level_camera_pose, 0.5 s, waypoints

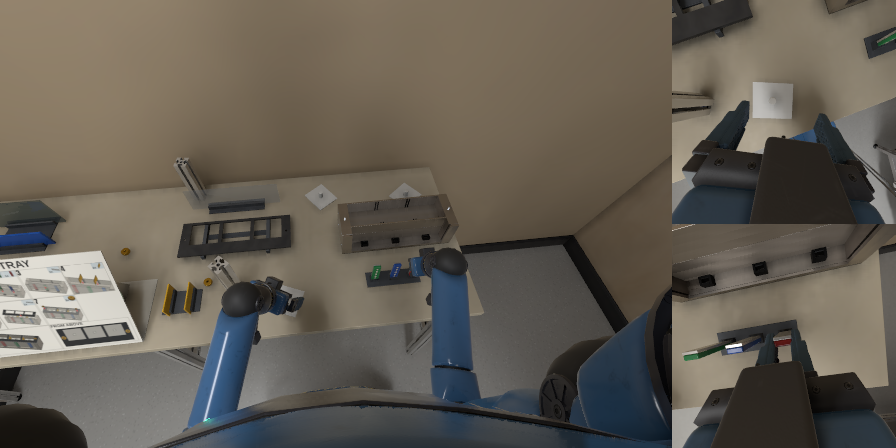R 242 824 398, -5 91 42, 99 0 11, 22. L -143 784 295, 18 90 40, 91 0 -41, 94. Base. Camera 908, 0 83 55, 100 0 0
R560706349495591542599500511022 L464696324518590540591500459094 B500500500

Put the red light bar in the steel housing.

R560702349496591541599500511000
